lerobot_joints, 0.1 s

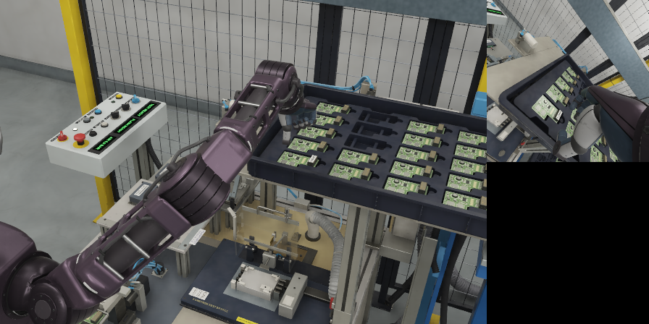R joints -26 139 26 59 128 -65 -4, 548 -396 616, 1 -11 -99, 100 0 1, 25, tips 13 14 91, 13 65 91, 5 37 63, -8 34 56, -18 33 50. Torso joints 599. Camera -359 -694 1212, 75 34 -57, 41 -91 0
{"j1.pos": -26.2, "j2.pos": 139.2, "j3.pos": 26.5, "j4.pos": 59.5, "j5.pos": 127.9, "j6.pos": -65.4, "j7.pos": -3.9, "grip.pos": 31, "thumb_x.pos": 13.4, "thumb_y.pos": 13.7, "thumb_z.pos": 90.7, "index_x.pos": 13.4, "index_y.pos": 65.2, "index_z.pos": 91.3, "middle_x.pos": 5.3, "middle_y.pos": 36.8, "middle_z.pos": 62.7, "ring_x.pos": -8.4, "ring_y.pos": 33.9, "ring_z.pos": 55.6, "little_x.pos": -18.0, "little_y.pos": 33.0, "little_z.pos": 50.1, "t1.pos": 598.8}

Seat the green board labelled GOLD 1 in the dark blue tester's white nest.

{"j1.pos": -36.4, "j2.pos": 140.1, "j3.pos": 29.4, "j4.pos": 49.7, "j5.pos": 129.4, "j6.pos": -62.7, "j7.pos": -9.5, "grip.pos": 31, "thumb_x.pos": 13.4, "thumb_y.pos": 13.5, "thumb_z.pos": 90.7, "index_x.pos": 13.5, "index_y.pos": 65.5, "index_z.pos": 91.3, "middle_x.pos": 5.3, "middle_y.pos": 36.9, "middle_z.pos": 62.7, "ring_x.pos": -8.5, "ring_y.pos": 33.9, "ring_z.pos": 56.3, "little_x.pos": -18.2, "little_y.pos": 33.3, "little_z.pos": 49.9, "t1.pos": 598.8}
